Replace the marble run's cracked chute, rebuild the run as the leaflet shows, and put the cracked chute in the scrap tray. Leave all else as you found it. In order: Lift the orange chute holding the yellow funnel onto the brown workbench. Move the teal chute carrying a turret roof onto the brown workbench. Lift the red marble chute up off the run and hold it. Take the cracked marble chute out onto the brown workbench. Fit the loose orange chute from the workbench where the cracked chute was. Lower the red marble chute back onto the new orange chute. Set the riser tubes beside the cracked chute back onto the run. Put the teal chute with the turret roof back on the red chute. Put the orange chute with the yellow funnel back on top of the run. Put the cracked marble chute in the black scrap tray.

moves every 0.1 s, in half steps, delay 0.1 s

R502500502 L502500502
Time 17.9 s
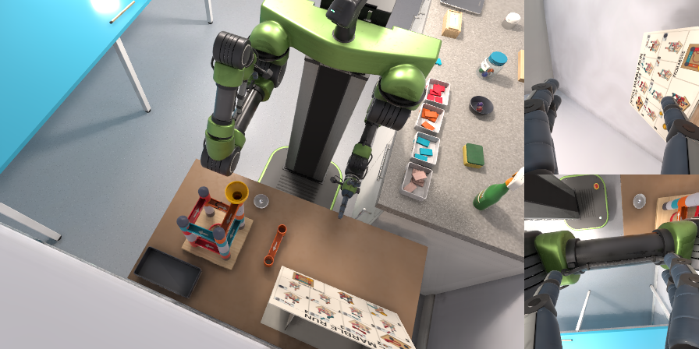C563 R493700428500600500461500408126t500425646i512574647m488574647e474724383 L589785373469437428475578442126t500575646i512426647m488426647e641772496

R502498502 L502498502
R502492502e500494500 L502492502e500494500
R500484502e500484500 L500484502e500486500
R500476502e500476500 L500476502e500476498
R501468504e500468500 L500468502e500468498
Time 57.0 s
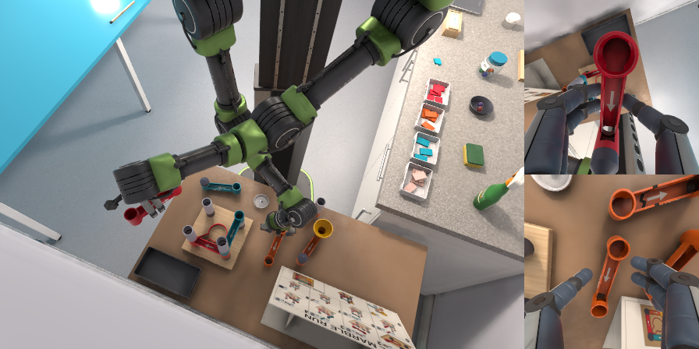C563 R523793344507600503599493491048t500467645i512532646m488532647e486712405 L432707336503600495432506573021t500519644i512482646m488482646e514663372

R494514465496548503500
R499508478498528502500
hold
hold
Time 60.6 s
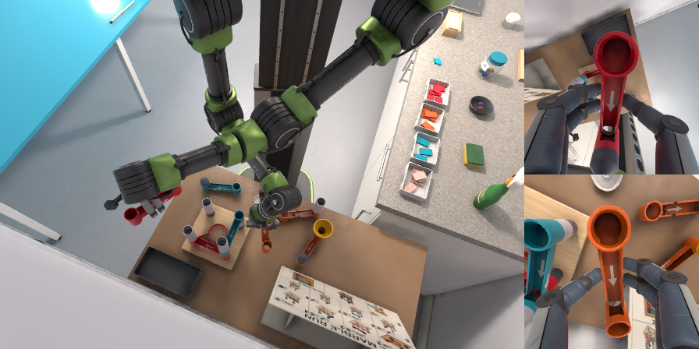C563 R507775345506600501598493518021t500482644i512520646m488519646e474714420 L432707336503600495432506573021t500519644i512482646m488482646e514663372

R386412552500428502500
R384420553498428502500
R380432555498430502500
R384450553498432502500
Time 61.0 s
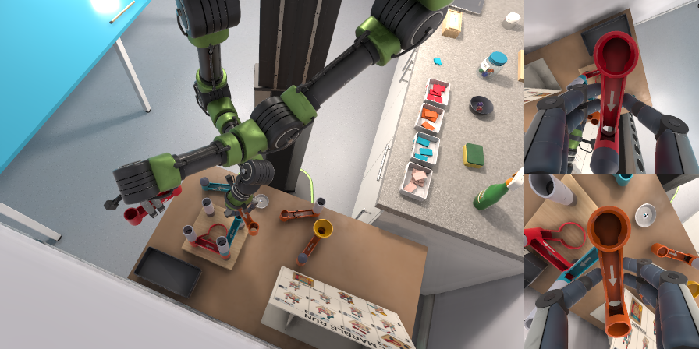C563 R488760354506600504582493556021t500482643i512520646m488519646e465711440 L432707336503600495432506573021t500519644i512482646m488482646e514663372

R410496543497436504500
R440542528497442504500
R470572516498452502500
R485578506498460502500
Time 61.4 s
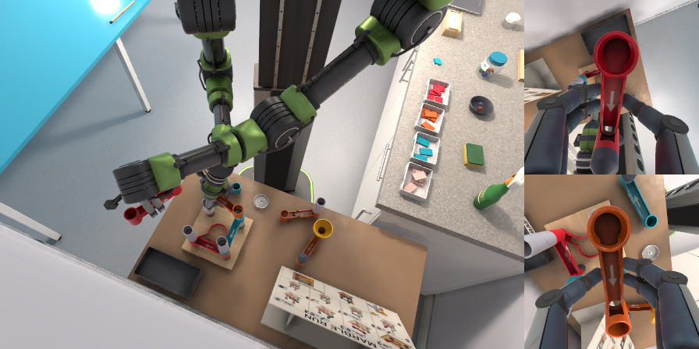C563 R471757361504600505555494583021t500482643i512520646m488519646e470706458 L432707336503600495432506573021t500519644i512482646m488482646e514663372

R496566503498472500500
R500552502
R501530504
hold
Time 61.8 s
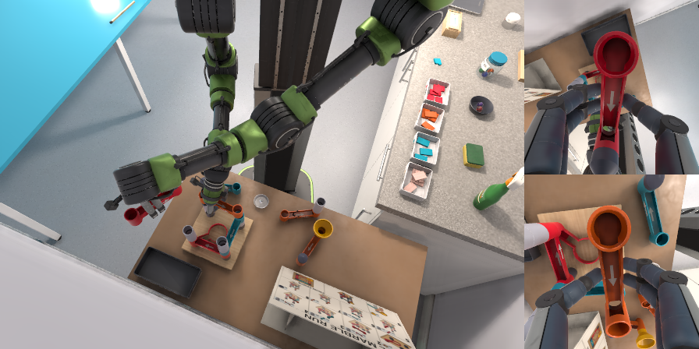C563 R469769361503600505539494592021t500482643i512520646m488519646e473704461 L432707336503600496432505573021t500519644i512482646m488482646e514663372

hold
hold
hold
R504500501
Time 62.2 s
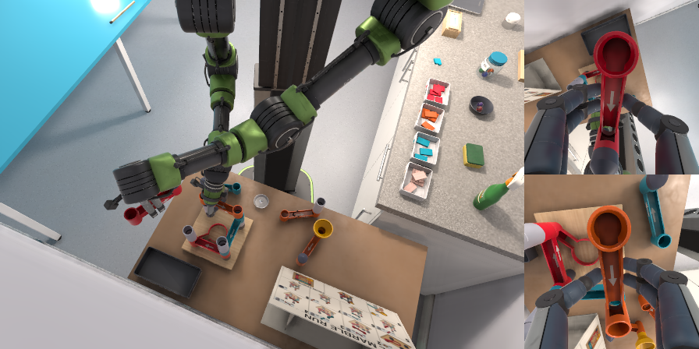C563 R469771362503600505538494592021t500482643i512520646m488519646e474704461 L432707336503600495432506573021t500519644i512482646m488482646e514663372

R506502501502498500500
R510506503
R509508505502498500500
R507508505
R504508503
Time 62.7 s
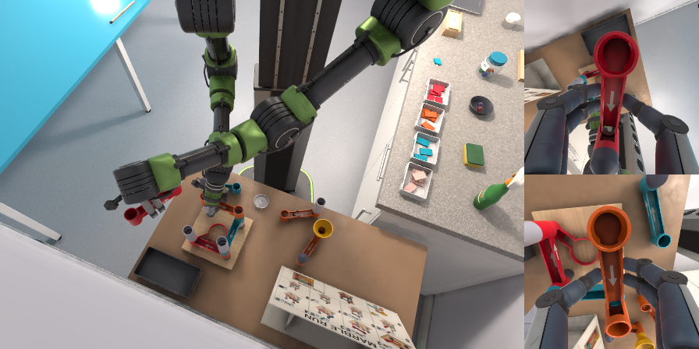C563 R470772362503600506538494592021t500482643i512520646m488519646e473705460 L432707336503600495432506573021t500519644i512482646m488482646e514663372

R504508503
R502508502
R502508502
R500508502
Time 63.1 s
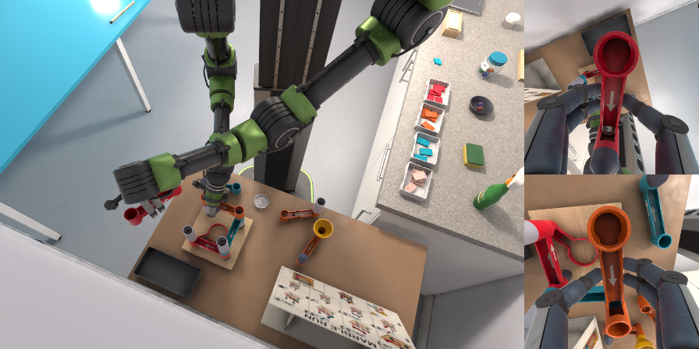C563 R470774362503600506537493593021t500482643i512520646m488519646e473705460 L432707336503600495432506573021t500519644i512482646m488482646e514663372

R502508502
R502506502
R504506503
hold
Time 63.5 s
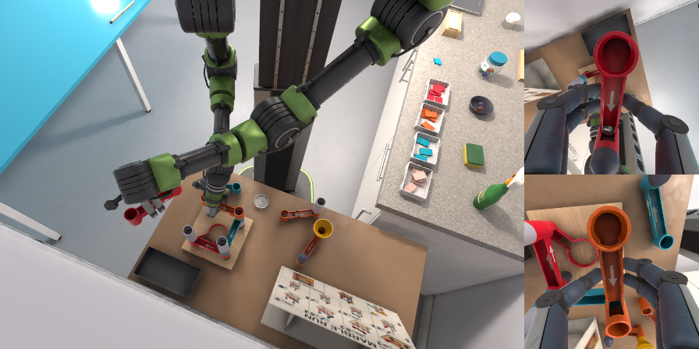C563 R470775362503600506537493592020t500482643i512520646m488519646e473705460 L432707336503600495432506573021t500519644i512482646m488482646e514663372

R502498502
hold
hold
hold
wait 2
